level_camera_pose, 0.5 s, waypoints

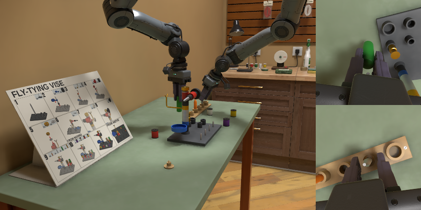R 228 362 1588, -40 87 28, 58 0 81, 31. L 86 299 1309, 0 100 0, 64 0 -77, 21. Base. Camera 424, -1 24 97, 100 3 0
R557590647460587528558500581031 L521575577500600500564500423021 B500500500

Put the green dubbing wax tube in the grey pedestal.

R557591647 L535579575500600500560500420016
